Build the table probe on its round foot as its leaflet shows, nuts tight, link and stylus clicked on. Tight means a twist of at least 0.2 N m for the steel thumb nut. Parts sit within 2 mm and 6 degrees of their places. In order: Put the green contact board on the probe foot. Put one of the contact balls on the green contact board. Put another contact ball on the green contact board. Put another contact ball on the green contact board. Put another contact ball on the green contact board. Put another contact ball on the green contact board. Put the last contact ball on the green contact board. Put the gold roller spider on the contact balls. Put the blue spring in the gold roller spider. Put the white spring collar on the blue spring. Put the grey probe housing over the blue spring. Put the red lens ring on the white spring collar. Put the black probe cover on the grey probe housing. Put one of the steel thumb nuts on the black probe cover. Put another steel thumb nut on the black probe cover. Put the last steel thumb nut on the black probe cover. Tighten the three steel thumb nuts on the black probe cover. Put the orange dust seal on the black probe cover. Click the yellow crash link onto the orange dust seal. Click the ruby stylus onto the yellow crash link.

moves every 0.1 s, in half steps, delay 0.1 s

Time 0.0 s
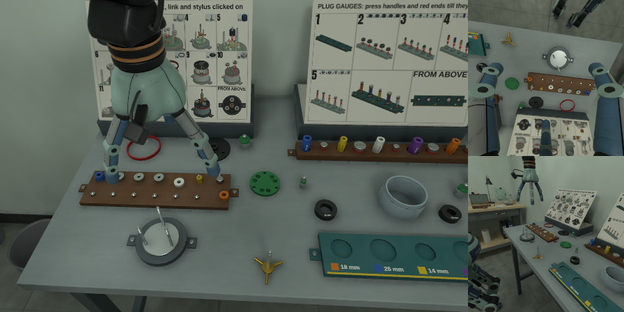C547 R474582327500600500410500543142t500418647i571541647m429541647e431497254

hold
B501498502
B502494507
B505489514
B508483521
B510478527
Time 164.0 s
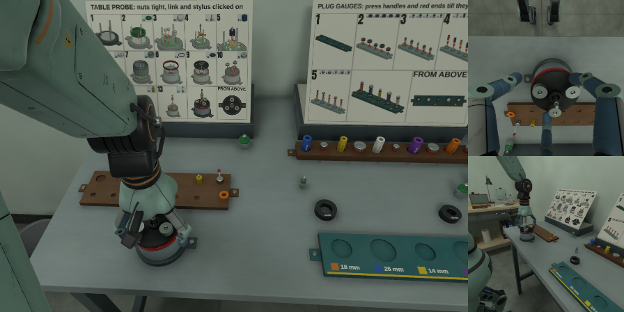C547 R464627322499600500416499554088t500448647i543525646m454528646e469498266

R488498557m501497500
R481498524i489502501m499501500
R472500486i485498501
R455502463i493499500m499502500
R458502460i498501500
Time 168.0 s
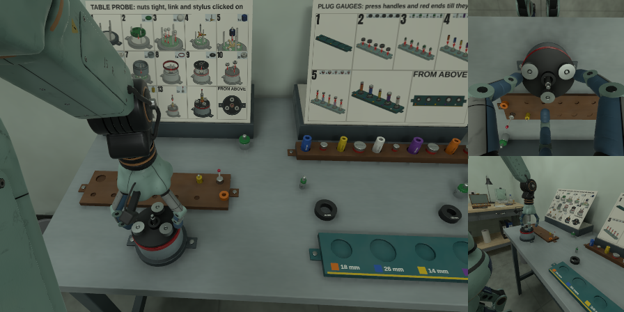C547 R460627330500600499416500554086t500450647i547526646m457523646e468500272

R449500463i499500500
R463498483t500512500
Rt500513500i502500500
Rt500505500
R501500499t500500501
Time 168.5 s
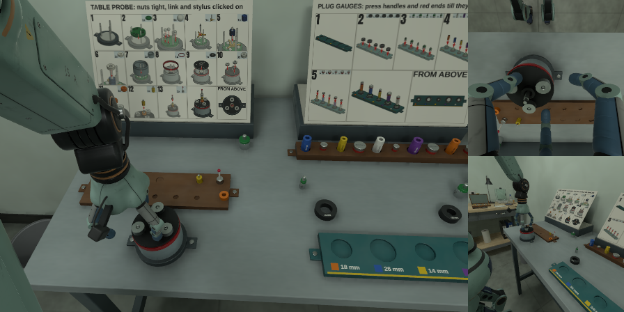C547 R452626324500600500416500554084t500450646i543525647m456525646e466499268

R507500496t500497500
R524500493
R542500489
R557500480
R551500483
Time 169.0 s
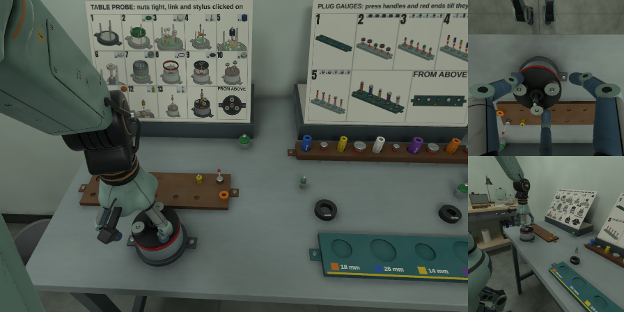C547 R457626323500600500416500554085t500450646i543525647m457528646e467498266

R524500507m503489501
R500500531m509488501
R491502554m507490500
R491502554m503495500
R484500521i490500500m499499500
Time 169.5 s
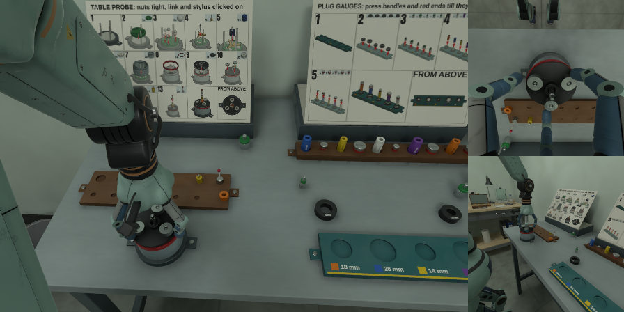C547 R462626327500600499416500554090t500450646i554523646m458525647e468499270

R475500483i486498500m499503500
R458500460i495499500m498503500
R458500460t500504500i499501500
R492500477t500511500
R530500487t500511500
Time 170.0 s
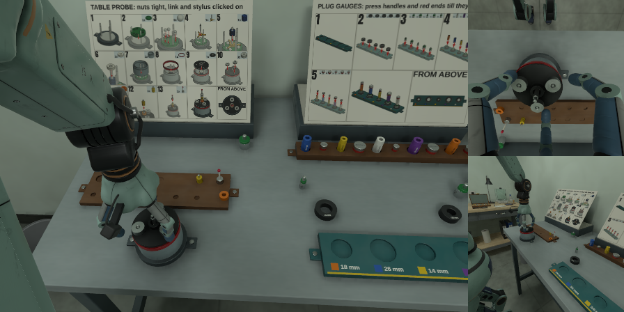C547 R455626324500600500416500554088t500442646i542525646m457525647e467499268

R555502482t500506500
R551502483m500496500
R524502504t500498500m504488500
R498500533m509488500
R488500557t500497500m506493500
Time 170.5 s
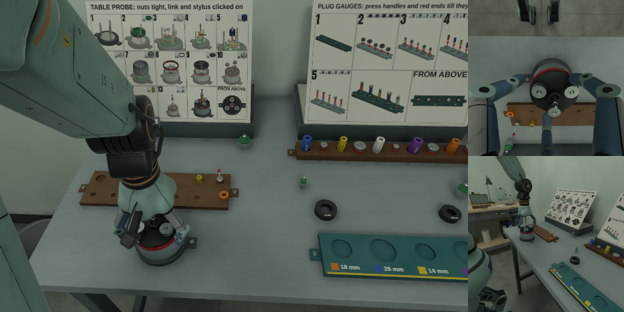C547 R464627322499600500416499554085t500453646i543526646m453528646e469498266

R487500555t500498500i497502500m502498500
R482500521i488503501m499501501
R472500483i486498500m499503500
R458498463i495499500
R461500460i499499500m499501500
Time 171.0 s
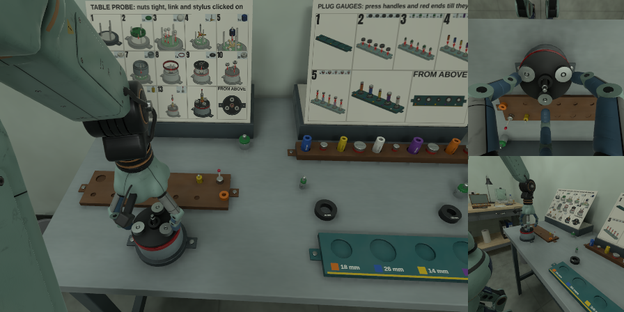C547 R459627329500600500416500554087t500445646i544526646m457524647e467500271

R492500477t500512500
R531500489t500511500i501500500
R557500483t500507500
R551500483
R521500504t500499500m505491500
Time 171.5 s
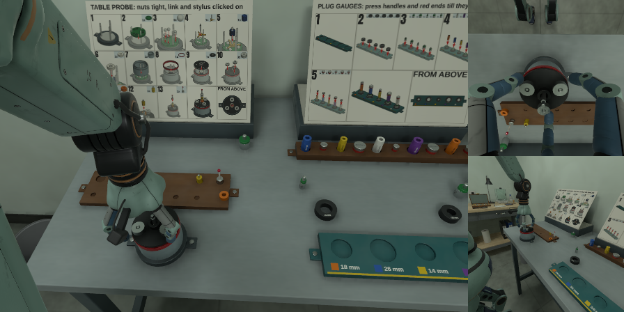C547 R461627323500600500416499554088t500452646i543525646m453535646e468498266

R496500533t500496500m508490500
R490502558m505494499
R488502557i497502500m502497500
R482500521i488501501m500501500
R472500480i485498501m499503501
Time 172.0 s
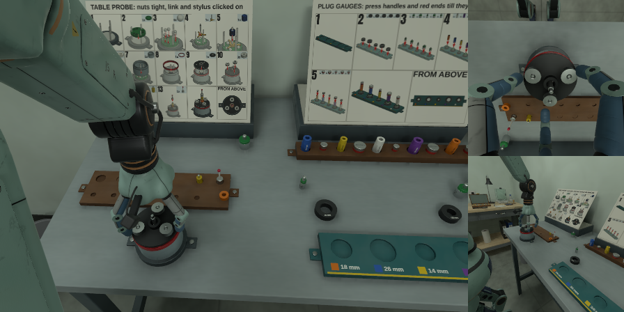C547 R461627330500600499416500554090t500450646i555527646m458522646e468500272

R455498460i495500500
R459498462i499501500m499501500
R492500480t500512501
R530500490t500512500
R554500483t500508500
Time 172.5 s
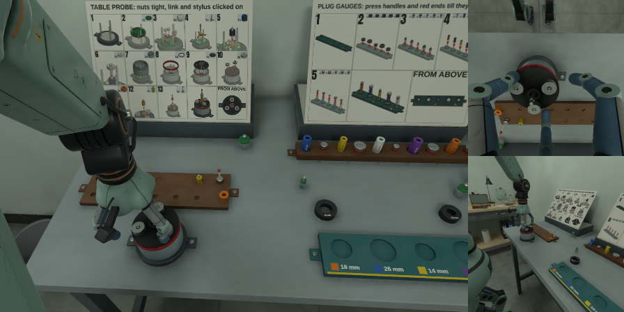C547 R455627324500600500416500554086t500446646i543525647m457525647e467499268

R551500483
R524500504t500499500
R498500533t500497500m508490500
R491500557t500496500m505494500
R488500554i496502500m501498500
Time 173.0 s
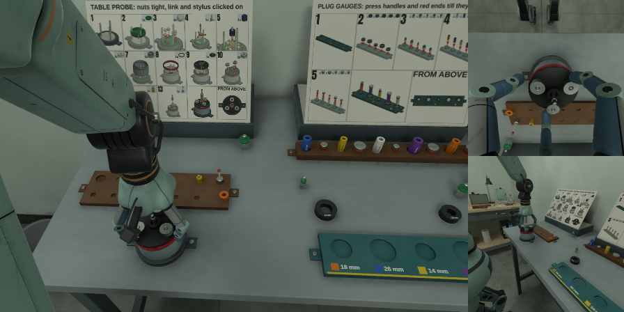C547 R463626325500600500416500554086t500452646i548523646m456526646e469499268

R483500520i488499500m499501500
R472500480i486498500
R456498462i495500500
R452498463i499501500
R465498481t500512500
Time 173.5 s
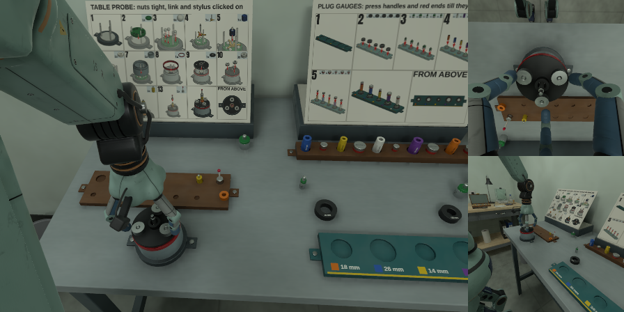C547 R457627327500600500415500553090t500439646i542525646m456525646e467499270

Rt500513500
Rt500508500
Rt500504500
Rt500501500
R500500500t500499500
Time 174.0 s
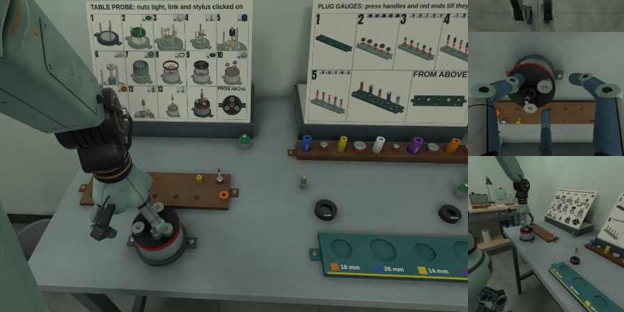C547 R453626324500600500416500554082t500453646i543525646m456525646e466499268

R517502497t500497500
R535502493t500496500
R552502485
R561502479t500494500
R541502493t500498500m502494500
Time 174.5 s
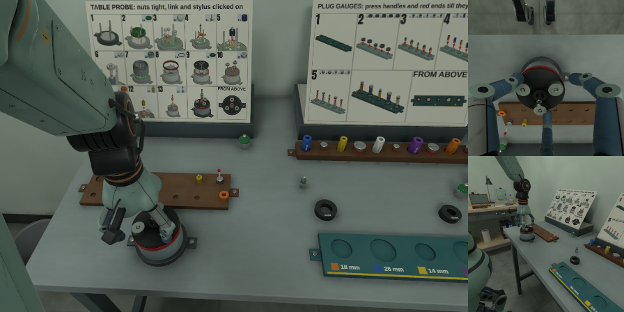C547 R459626323500600500416500554087t500451646i543525646m456533646e468498266

R511500517m508489501
R491498545t500501500m507491500
R488500562
R484500538i495503500m500498500
R477500500i484501501m499502500
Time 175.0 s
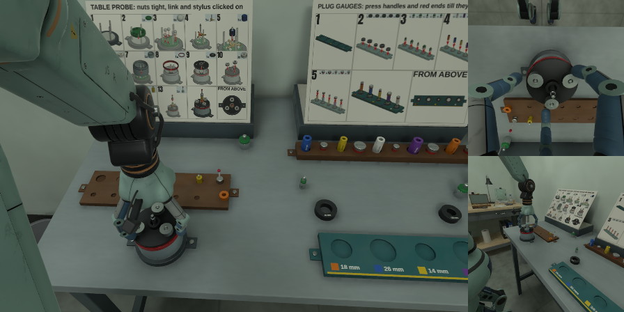C547 R462627328500600499415500553092t500449646i558523645m458523646e468500271

R465500470i486499500
R452500463i491500500m499502500
R473500470t500508500i498501500
R511498486t500512500i503500500
R545498486t500509500
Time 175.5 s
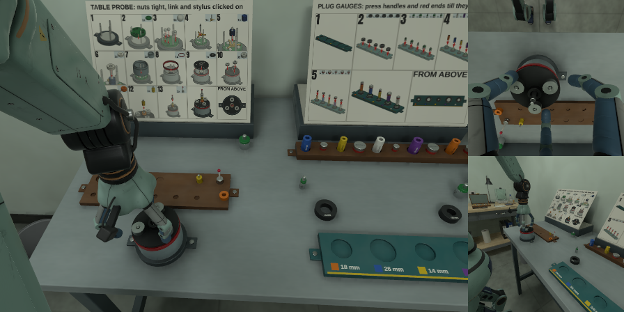C547 R455627324500600500416500554085t500445646i540526646m457525646e467499268

R558500479
R540500492t500501500m500494500
R508500517t500497501m506487501
R491500545t500497500m507490500
R490500564t500497500m504492500
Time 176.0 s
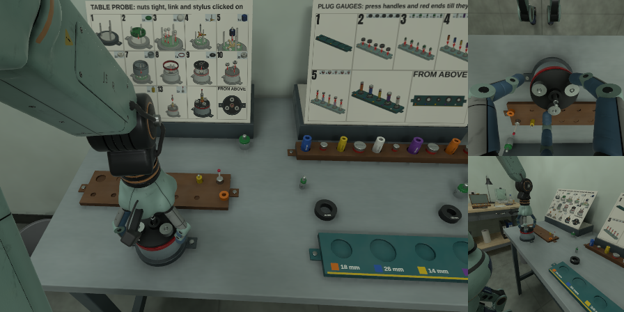C547 R464626323499600500416500554085t500452646i544524646m454528646e469498267

R484500541i494501501m501498500
R477500500i485498501m499502500
R463500466i490499500
R451500459i496501500
R470502467t500509500i500501500
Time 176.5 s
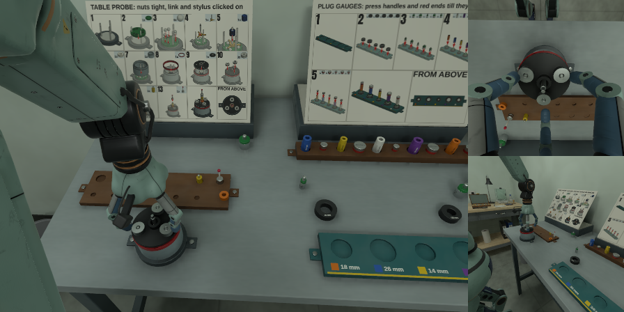C547 R458626328500600500416500554089t500441646i544524646m457524646e467499270

R511500486t500512500
R548500486t500508500
R560498478
R540500492t500501500
R511500517t500497500m506486501
